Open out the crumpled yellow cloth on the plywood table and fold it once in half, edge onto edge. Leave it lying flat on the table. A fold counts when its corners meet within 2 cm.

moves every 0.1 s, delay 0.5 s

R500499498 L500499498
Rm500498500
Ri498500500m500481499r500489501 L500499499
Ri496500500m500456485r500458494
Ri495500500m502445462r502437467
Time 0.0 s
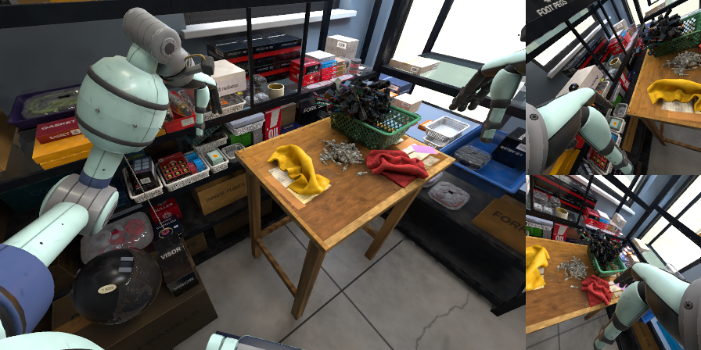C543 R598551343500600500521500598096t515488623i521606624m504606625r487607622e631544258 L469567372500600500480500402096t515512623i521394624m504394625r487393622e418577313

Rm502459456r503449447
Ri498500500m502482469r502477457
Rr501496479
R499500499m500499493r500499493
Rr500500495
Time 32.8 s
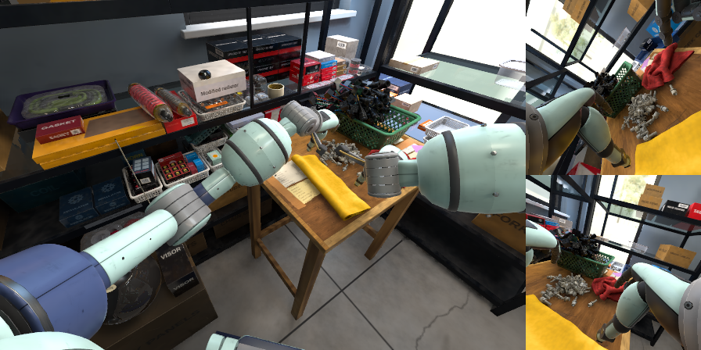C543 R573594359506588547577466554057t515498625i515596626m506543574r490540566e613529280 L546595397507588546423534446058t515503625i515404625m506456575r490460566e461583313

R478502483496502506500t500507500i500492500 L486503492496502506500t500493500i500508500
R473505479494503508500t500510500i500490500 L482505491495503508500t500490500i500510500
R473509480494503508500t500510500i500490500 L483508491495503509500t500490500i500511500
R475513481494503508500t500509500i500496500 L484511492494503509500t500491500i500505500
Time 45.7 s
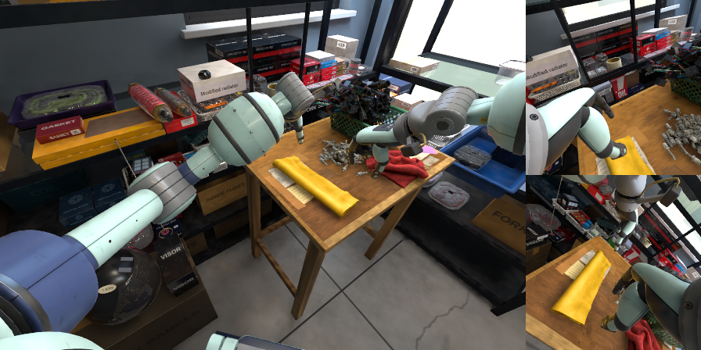C543 R566588355509599507447499585037t515511625i515582626m507544575r490540566e622514265 L520587393529595514539501408039t515490624i515416625m507456575r490460566e450573320

R506498495 L491497497
hold
hold
L504500501501507503500t500497500i500502500
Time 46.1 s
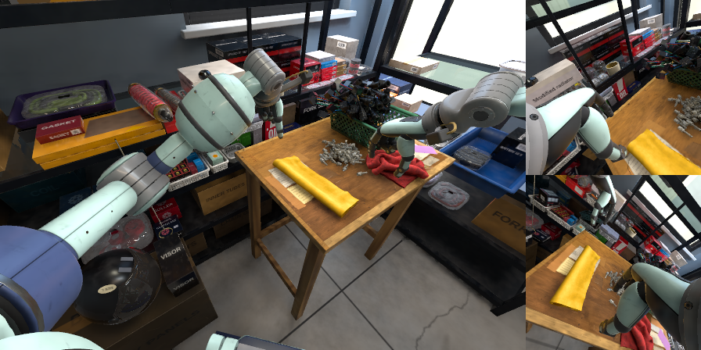C543 R575583352507600504460499591041t515508625i515585626m507544575r490540566e625512260 L508581390521598505519501402041t515491624i515415625m507456575r490460566e440571320

L508500502503514507500t500494500i500505500
L511502502504517508500i500506500
L512504502504517508500t500493500i500507500m500500499
L512506503503517508500t500501500i500501500m499500500
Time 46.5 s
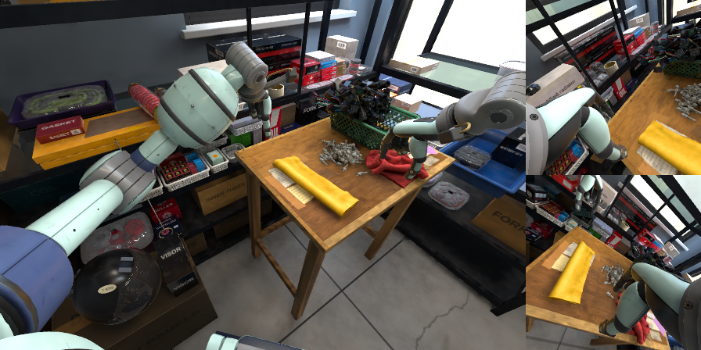C543 R579582350506600502466500594041t515508625i515585626m507544575r490540566e627513257 L503580389517598502510500400041t515491624i515415625m507456575r490460566e435570320

L513507503503517508500t500499500i500503500e510492503
L513509503503517508500t500501500i499499500
L512510503504517508500i500499500
L513512503504517507500
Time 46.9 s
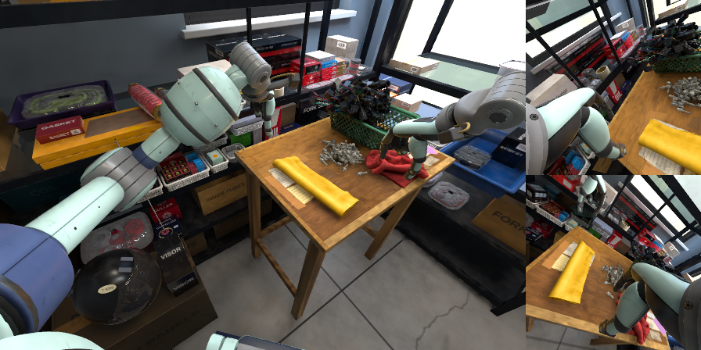C543 R579582350506600502466500594041t515508625i515585626m507544575r490540566e627513257 L506581391508600503491504400034t515486624i515420625m507456575r490460566e436568321

L513514503503517507500
L513515503503517508500
L513516502503517508500
L514517502503517508500
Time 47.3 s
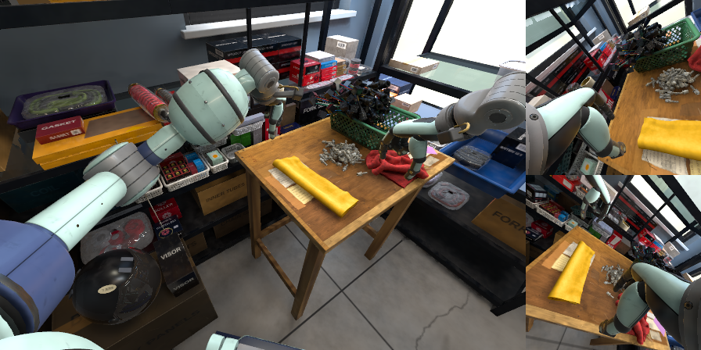C543 R579583350506600502466500594041t515508625i515585626m507544575r490540566e627513257 L511585393497600506466505406031t515485624i515422625m506456574r490460566e439566322

L514518503504517508500
L514520503504517507500
L513523503503516507500
L512527502503514506500
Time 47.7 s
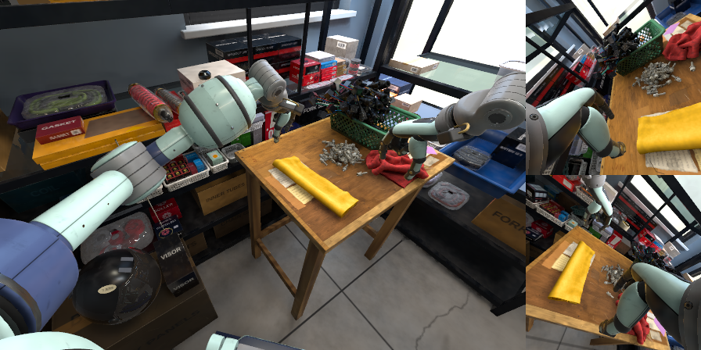C543 R579583350506600502466500594041t515508625i515585626m507544575r490540566e627513257 L516591395488598513443504418032t515485624i515421625m506456574r490460566e442566322

L509529501502511505500
L505528499501506503500
L501523498
L500518498
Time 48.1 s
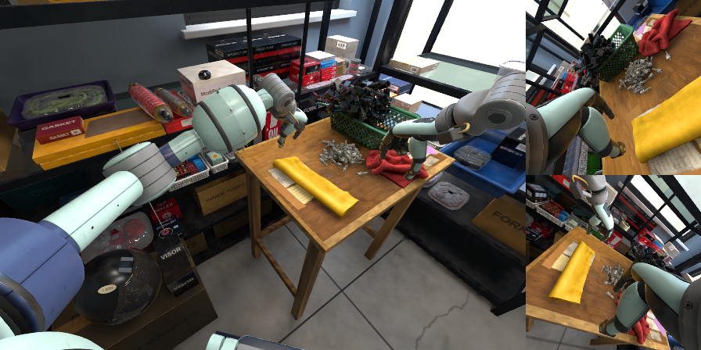C543 R579583350506600502466500594041t515508625i515585626m507544575r490540566e627513257 L522600397481596521425500434032t515485624i515421625m506456574r490460566e448567322

L499514498t500498500i500501500
L498507496t500499500
L496502495t500493500i500506500m500500499
L495499495t501499500i500501500m501500500
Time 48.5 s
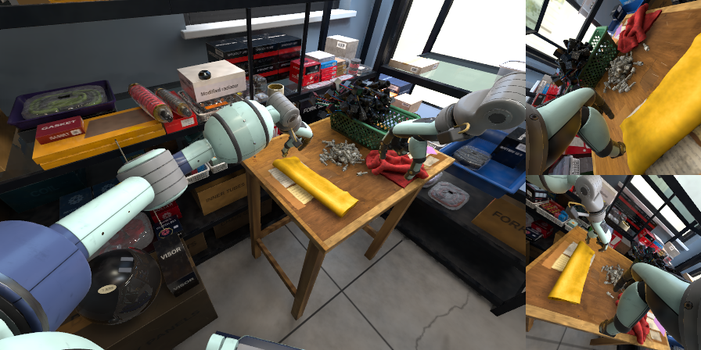C543 R579583350506600502466500594041t515508625i515585626m507544575r490540566e627513257 L525610398478594526417496444032t515485624i515421625m506456575r490460566e451569321

L495499496t501497500i500503500
L495499496t501497500i500505500
L496499496i500505500
L497499496t500497500i499505500
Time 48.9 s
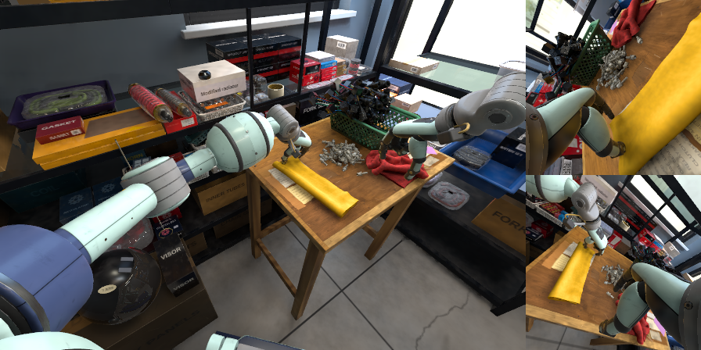C543 R579583350506600502466500594041t515508625i515585626m507544575r490540566e627513257 L525617398478594526417496444031t514484624i515421625m506456574r490460566e451572320

Lt500497500i500505500
Lt500497500
Lt501496499i501506499
Lt502484497i502516496m500500497r500500498
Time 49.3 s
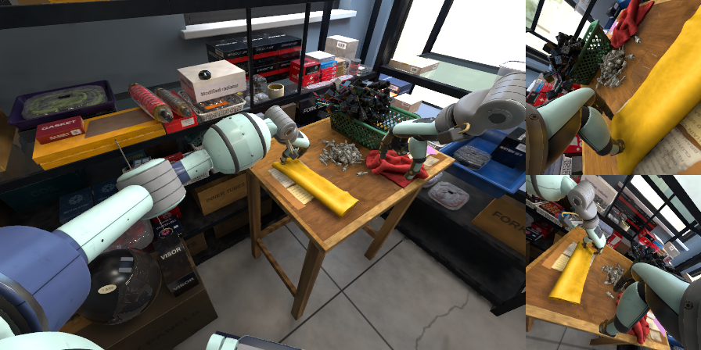C543 R579583350506600502466500594041t515508625i515585626m507544575r490540566e627513257 L523617397478594526417496444024t515480624i515425625m507456574r490460566e449573320

R506499499503499501500 L500499499499500502500t503477493i503522492r500500497
R518500501510498504500 L501498500495501507500t502483495i502515495m500500497
R529501502515497506500 L503497499493501511500t500494499i500504500m500500497r500500497
R533502502517497507500 L503495498492500513500t500499500i500500501m500500497r500500497
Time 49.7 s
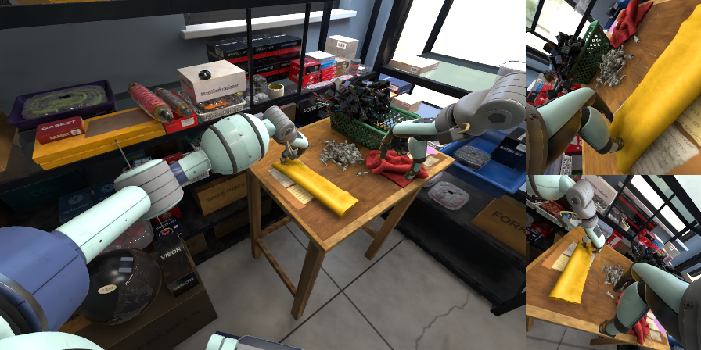C543 R579583350506600502466500594041t515508625i515585626m507544575r490540566e627513257 L523617397478594526417496444018t514476624i515431625m507456574r490460566e448573319

R530503502517497507500 L501495498493500511500t500500501i500499501m500500497
R527504501517496507500 L499495498t500501501i500499501m500500497r500500497
R521504502516497506500e504509493 L499495497t500502501i499498501r500500498
R514504503513499505500e494485508 L499492497501500499500t500507501i499492501m499500502r500500502
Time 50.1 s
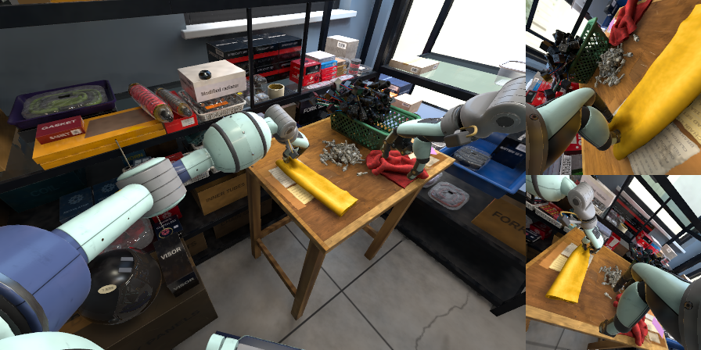C543 R583583351503599511464490593041t515508625i515585626m507544575r490540566e633518250 L523616397472593522417488445000t516463621i517445622m507456571r490460563e455569320

R510502500509499503500e488468517 L499489498501500498500t500514501i499485501r500500505
R511500498507499502500e490478515 L498489499501500498500t500515501i499484501m500502505r500501506
R510500498506499502500e496496510 L499489498502500498500m500501504r500500505
R511505498508498504500e501514507 L499483496502499497500t500500501i499500500
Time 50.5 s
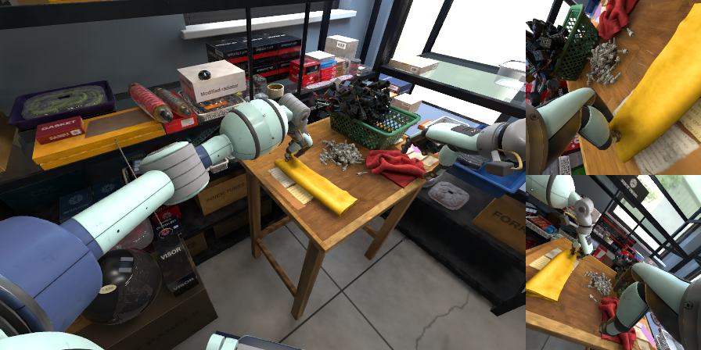C543 R594584353494595532462468587041t515508625i515585626m507544575r490540566e637526241 L523615397461591515420474447000t515464623i517443624m507456568r490460560e462564321

R516507500513497506500e503524506 L498471496503498495500t499500500i500500501m500499502r500499501
R520510501516497507500e503531506 L493463496504496493500t500503500i500497500e486489505
R522511501517497507500e502533509 L487461493503494492500t500508500i500492500e481491505
R522512501518497507500e499532515 L481464490502492492500t500511500i500490500
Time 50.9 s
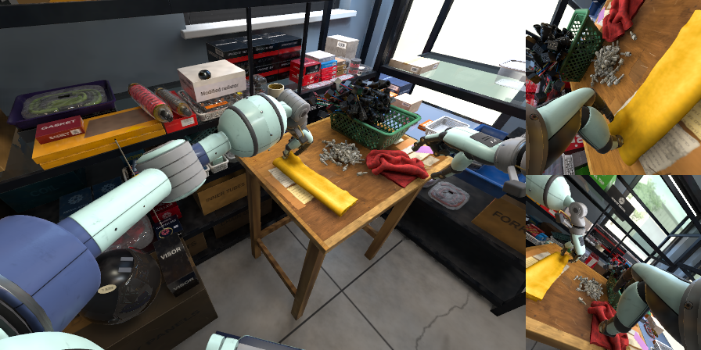C543 R602584354488587547462452579041t515508625i515585626m507544575r490540566e637520239 L523611397463591516419477446021t515478624i515428625m506457571r490460564e460564321

R521515502518497507500e497532520 L478468488500490491500t500510500i500491500
R519516502517497507500 L475472487499489491500
R518517502517497507500e490536528 L472475486498488492500t500503500
R517518502518497507500e486539530 L471478485498488493500
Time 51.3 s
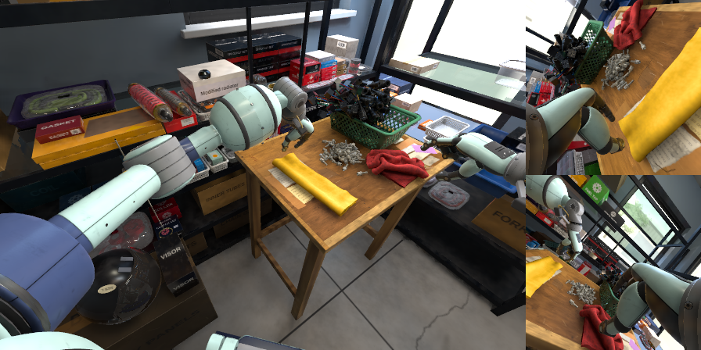C543 R607586355480578559463438569041t515508625i515585626m507544575r490540566e639528236 L523601397468593519419484443023t515479624i515426626m506457573r490460566e454562323

R517520500518497507500e482542535 L470479485497487493500
R511516500514498506500 L477486487497490494500
R504507500507499503500 L488493493
hold
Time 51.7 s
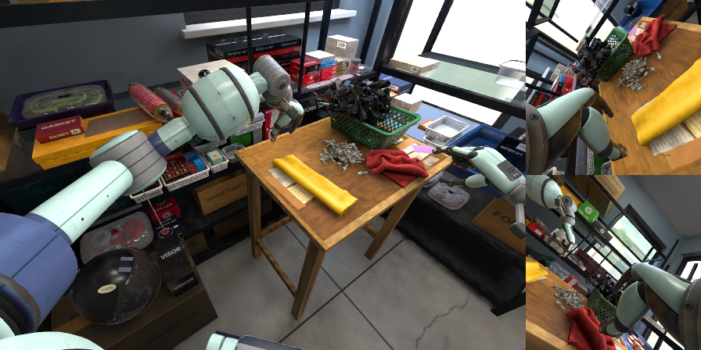C543 R616592357471559575467420550041t515508625i515585626m507544575r490540566e639540239 L514588393478596517426495432040t515491624i515415626m506457574r490460566e440561324

R500498498
L500499499
hold
hold
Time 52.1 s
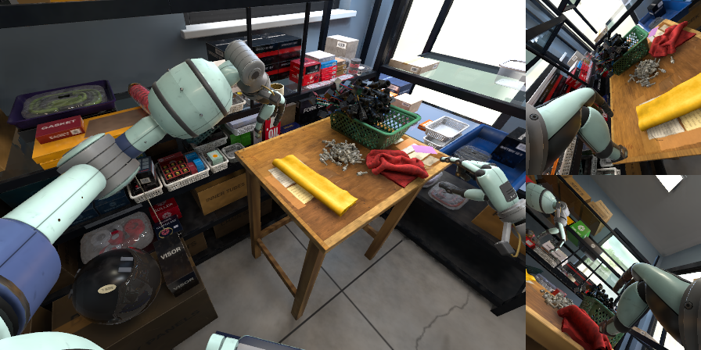C543 R623599358463536586474407527041t515508625i515585626m507544575r490540566e634555249 L503580387486598511439500421042t515492624i515415625m506457574r490460566e428562322

R499497499
hold
hold
hold
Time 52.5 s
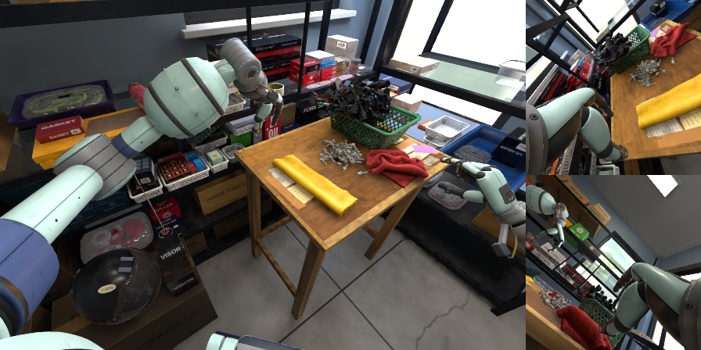C543 R623599358463535586474407526041t515508625i515585626m507544575r490540566e634555249 L503580387486598510439500421042t515492624i515415625m506457574r490460566e428562322

L512506505502505502500t500497500i500503500
L524514511504510505500t500495500i500505500
L531520514504513506500
L530523514504513505500t500499500i500501500
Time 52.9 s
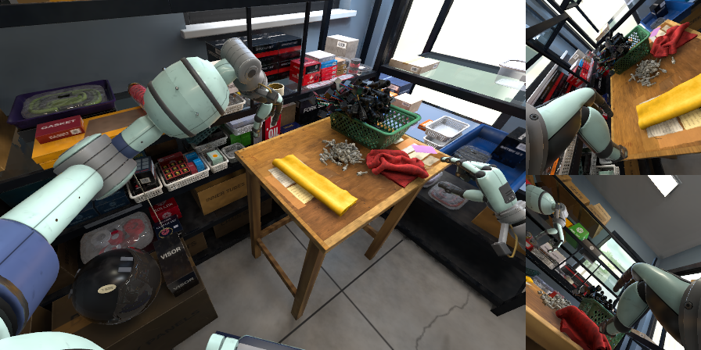C543 R622599358463535586474407526041t515508625i515585626m507544575r490540566e634555249 L503580387486598510439500421042t515492624i515415625m506457574r490460566e428562322

L528527514504512505500t500494500i500506500m500500499r500500499
L526531513504511504500t500501500i500501500m500500501r500501500
L524533511503509504500t500499500i500502500r500501500
L520535509503507503500i500498500m500500501r500500501
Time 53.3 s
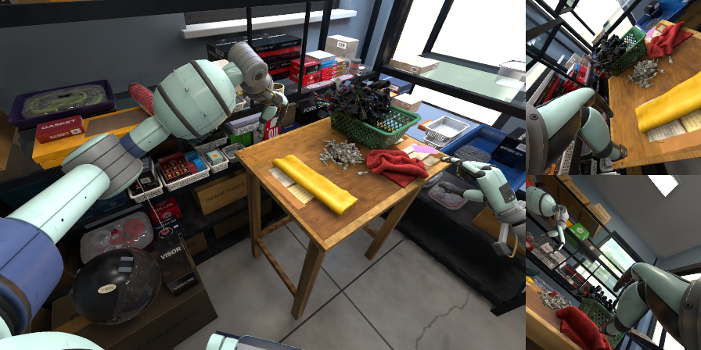C543 R623599358463535586473407527041t515508625i515585626m507544575r490540566e635555249 L507583389484598514434499425038t515490624i515417625m506457574r490460566e433562323

L514533505503505502500
L508530502502504501500
L503524500
L501520498
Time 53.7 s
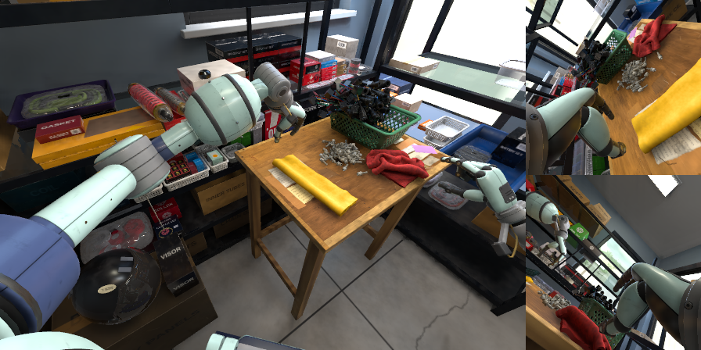C543 R622599358463535586474407527041t515508625i515585626m507544575r490540566e635555249 L520596397479595522421497439032t515486625i515422625m506457574r490460566e448564323

L499516497
L499513497t500498500i500502500
L497507497t500497500r500500499
L496502496t501490499i501509499m500500498r500500498
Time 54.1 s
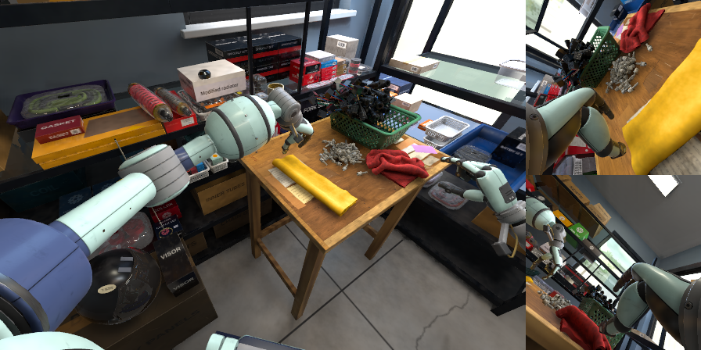C543 R623599358463535586474407527041t515508625i515585626m507544575r490540566e635555248 L526609400477594526417495445033t515486625i515420625m506457574r490460567e453568321

L495499495501500498500t501497500i500502500m500499500r500500499
L494499495502500496500t500496500i500504500
L494498495503500496500t501497500i500504500m500500501r500500501e494503499
L494499495502500496500t501495500i500506500
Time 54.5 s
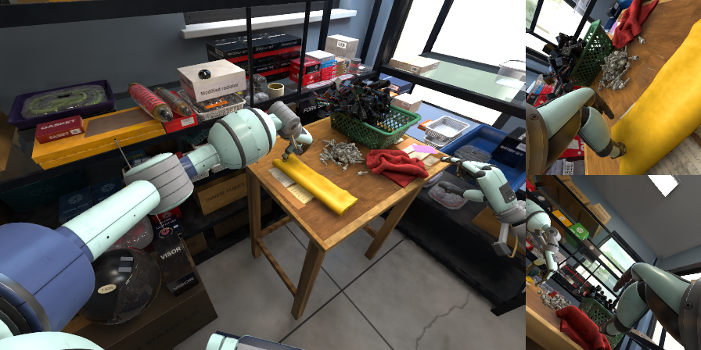C543 R622599358463535586474407527041t515508625i515585626m507544575r490540566e634555249 L526616400477594526417496445033t515486625i515421625m506457574r490460567e453571320

L495499495502500497500t501494500
L495500495t500497500i499504500
Lt500498500i500505500
Lt500498500i500505500
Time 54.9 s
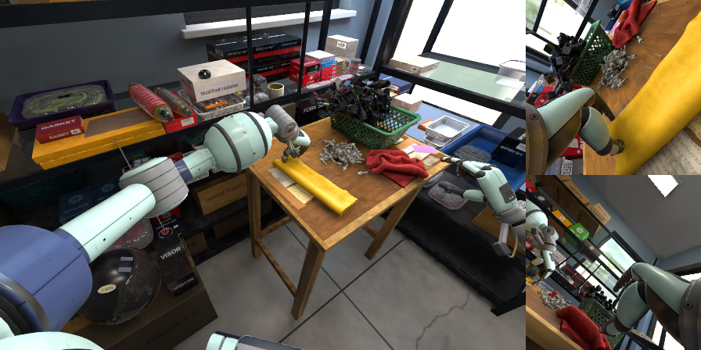C543 R622599358463535586474407527041t515508625i515585626m507544575r490540566e634555249 L524616399481594528417499445024t514479624i515426625m506456574r490460565e448573320

hold
Lt501494499i501508498m500500499r500500499
Lt502483495i503518494m500500497r500500497
Lt503476492i504523491
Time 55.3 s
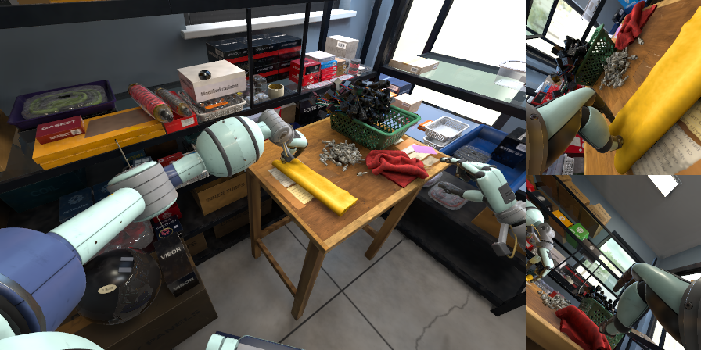C543 R623599358463535586474407526041t515508625i515585626m507544575r490540566e634555249 L523616398483594531417503445014t515473624i515432625m506457574r490460566e444575319

Lt502485495i502514495m500500497r500500497
Lt501491498i501507498m500500497r500500497
Lt501495499i500503499m500500497
Lt501498500i500502500m500500497r500500497
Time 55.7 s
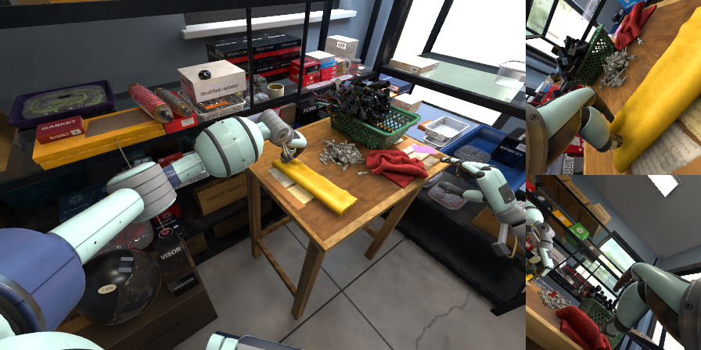C543 R622599358463535586474407526041t515508625i515585626m507544575r490540566e634555249 L522616398483594530417503445007t514469623i516439624m506457574r490460566e444575319

Lt501500500i500500501m500500497r500500497
Lt501500501m500500497r500499498
Lm500499498
Lt501500501i499500500m500499500r500499501
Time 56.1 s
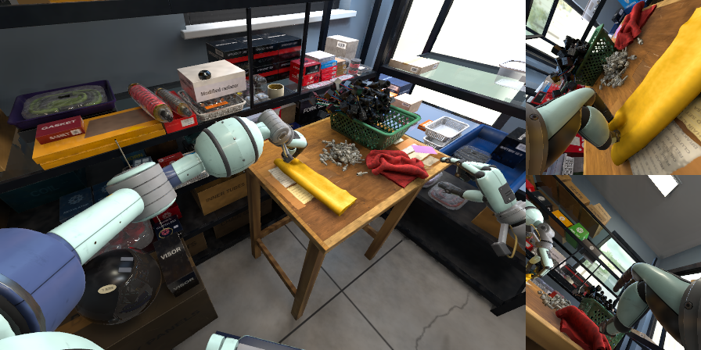C543 R622599358463535586474407526041t515508625i515585626m507544575r490540566e634555249 L523616398483594530417503445000t515463622i517445623m507456570r490460561e444575319

L500499499499500502500m500500501
L500500499494500508500t500503500i499498500m500500502r500500503
L501501499490500514500t500504501i499496501m499499504r500501505
L502500498489500516500t500508501i499492501m500501506r500501506
L501499497491500515500t500508501i499492500m500501505
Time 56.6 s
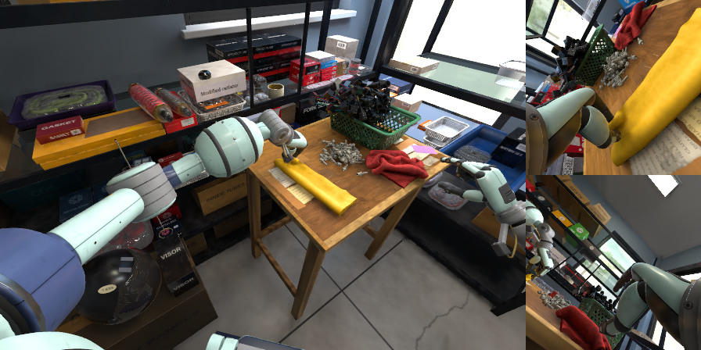C543 R622599358463535586474407526041t515508625i515585626m507544575r490540566e634555249 L523616398483594530417503445000t515464623i516444625m507456566r490459559e444575319

L499500496494500509500t500508500i499492500m500501504
Lt500503500i499493500
L498500497i499494501
Lt500499500i499494501
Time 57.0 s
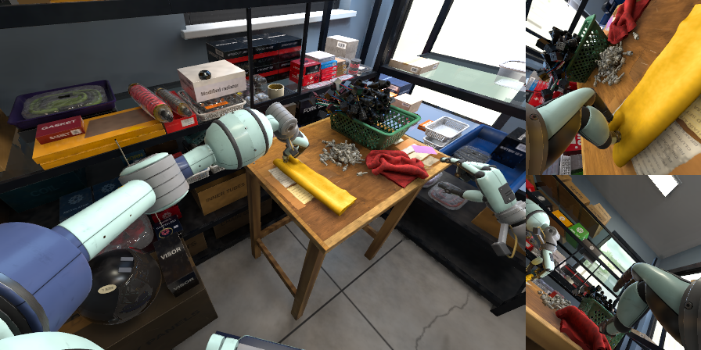C543 R622599358463535586474407527041t515508625i515585626m507544575r490540566e634555249 L523617398471593521418487445003t515466624i516441625m506455569r490459563e451570320

L499500498502500498500
L498500498506500492500i499494502
L496499497509500487500t501498500i500496501
R499499499 L495498497510500485500t501493499i501504499m500500498r500500499
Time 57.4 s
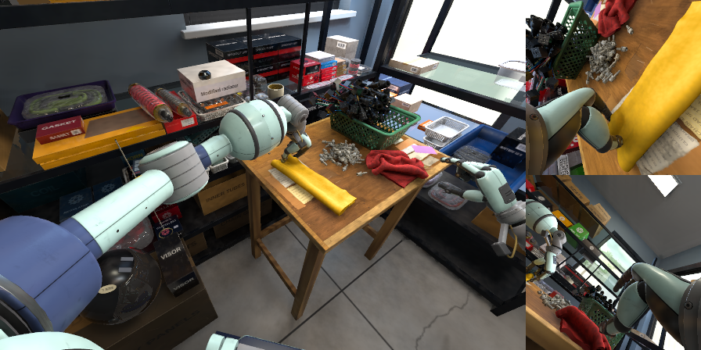C543 R623599358463535586474407526041t515508625i515585626m507544575r490540566e634555249 L522616397461591515420474446013t515474624i515436624m506456574r490460566e461564321

L496498497510500484500t501493499i501506499m500500497r500500497
L497497496510500484500t500495499m500500497
L497498496509500486500t500495499i500505499m500500497r500500497
L496498496506500491500t501491497i501509497m500500497r500500497
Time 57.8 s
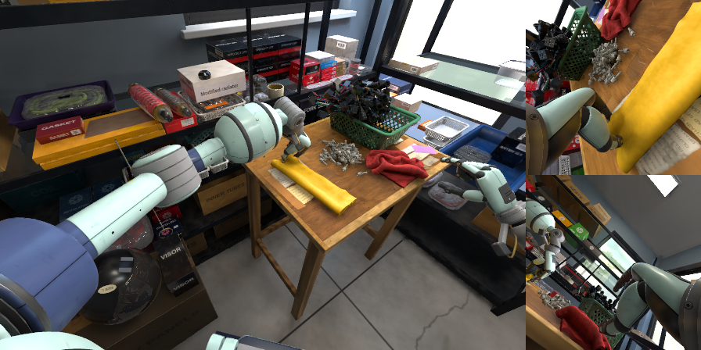C543 R622599358463535586474407526041t515508625i515585626m507544575r490540566e634555249 L522616397469593521418485445013t515473624i515433626m506456574r490460566e453569321

L497499497504500495500t502487496i502512496m500500497
L498498497502500497500m500500497r500500497
L497499497501500498500t500498500i500502500m500500497
L498499497501500498500t500499500i500501500m500500497r500499497
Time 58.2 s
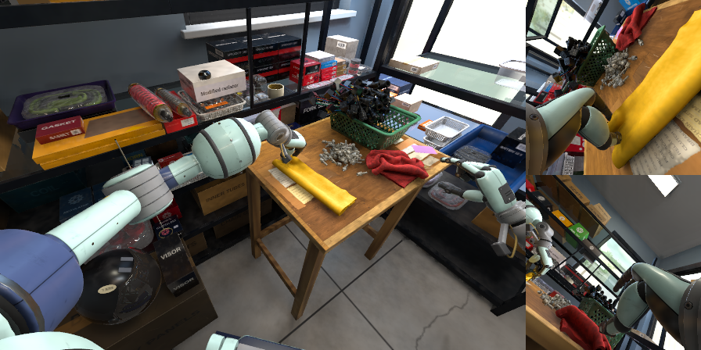C543 R623599359463535586474407526041t515508625i515585626m507544575r490540566e634555249 L522616397487594532417508445005t515467623i516438625m506456571r490460563e443575319

L500499498500500501500t500499500i500501500m500500497
L501500499495500508500t500499500i500501500m500499498
L502501500491500514500t500500501i500500501m500499500r500499500
L503501500489500516500t500501501i500499501m500500501r500499501
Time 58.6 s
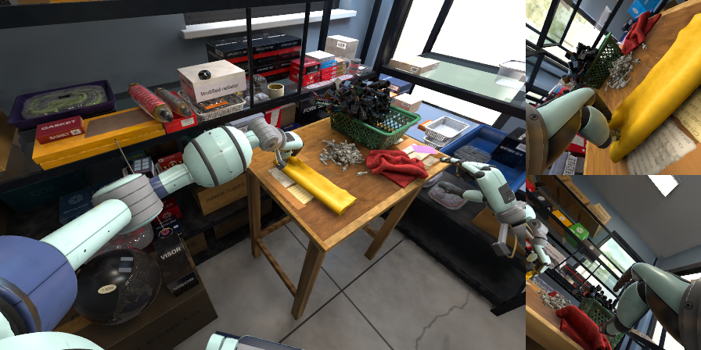C543 R623599359463535586474407527041t515508625i515585626m507544575r490540566e634555249 L521616397494593537418516445000t516461622i517443623m507456567r490460560e437580316

L503501499489500516500m500500502
L501501498489500516500t500503500i499499500m500501503r500501503
L499501497491500514500t500505501i499497500m500500504r500501505
L497500496494500509500t500510501i499493501m500502506r500501506
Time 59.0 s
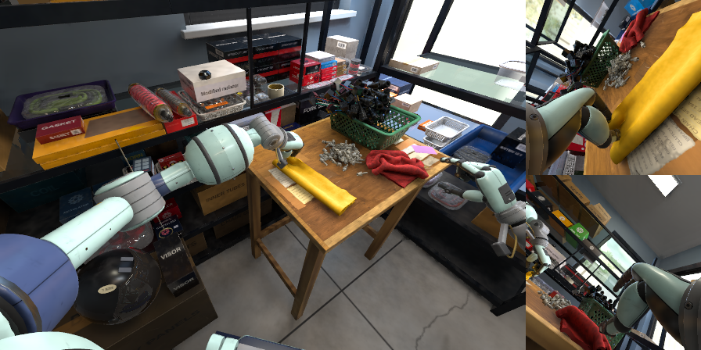C543 R623599359463535586474407527041t515508625i515585626m507544575r490540566e634555249 L521616397485594531417506444000t515462623i516442624m507456564r490458557e441576318

L495500495498500503500t500506501i499496501r500501505
L494501495501500498500t500507501i499493501m500501504
L494501496502500496500t500502500i500496500r500501502
L494502496502500497500t500505500i500493500r500500501
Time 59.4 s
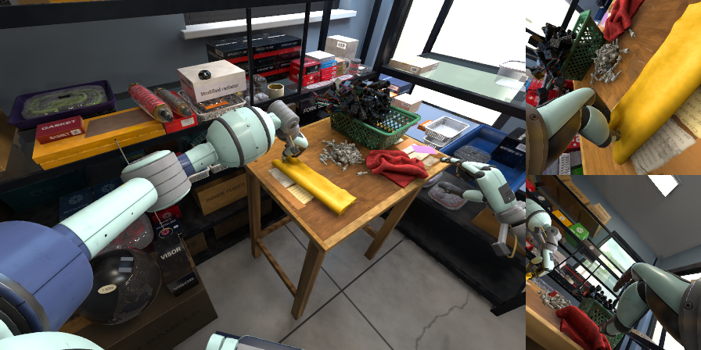C543 R623599359463535586474407527041t515508625i515585626m507544575r490540566e634555249 L521617397467592518418481445000t515463623i516441625m507456567r490458559e452569321

L495502496502500497500t500507500i500490500m499499501e496502500
L496501496t500508500i500488500
Li500489500m500499501
Li500490500
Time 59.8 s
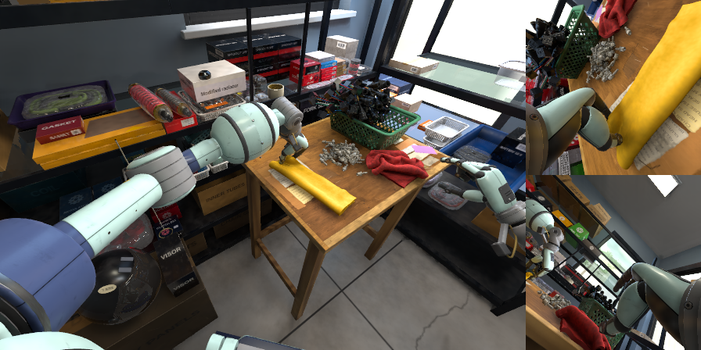C543 R623599359463535586474407526041t515508625i515585626m507544575r490540566e634555249 L520616395464592517419478446012t515472625i515434625m507458573r490460566e454568321

hold
Li500493501
L500500499t500503500i500490501
L501493500t500504500
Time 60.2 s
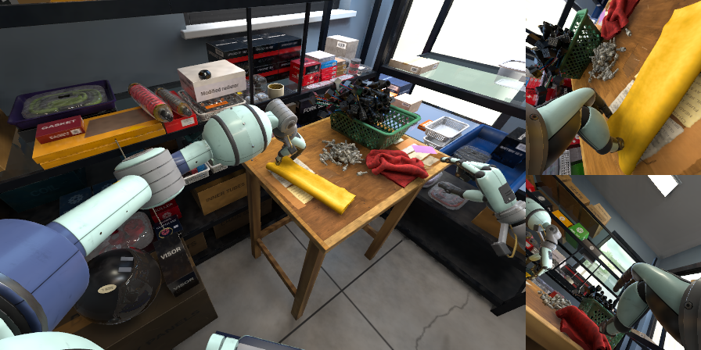C543 R623599359463535586473407526041t515508625i515585626m507544575r490540566e635555249 L518616395467592519418482445023t515479624i515426625m506457574r490460566e450568322

L502485501i500491501
L502476500501500498500i500499500
L498471498502500496500i500506500
L493468497504500491500i500507500
L492471497504499489500
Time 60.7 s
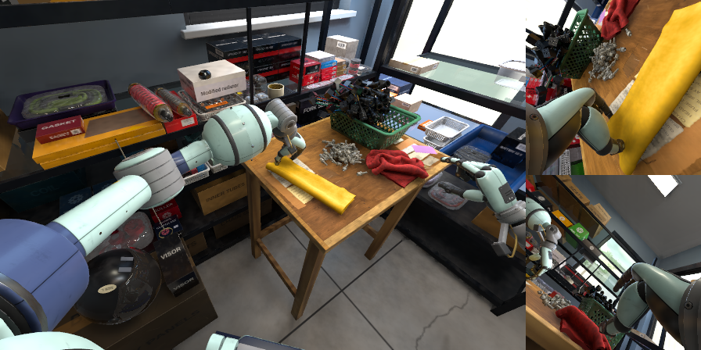C543 R623599359463535586474407526041t515508625i515585626m507544575r490540566e634555249 L518615395467592519418481446028t515482624i515421625m507457574r490460566e450568322

L494483498502499493500
Li500501500
hold
L500499498
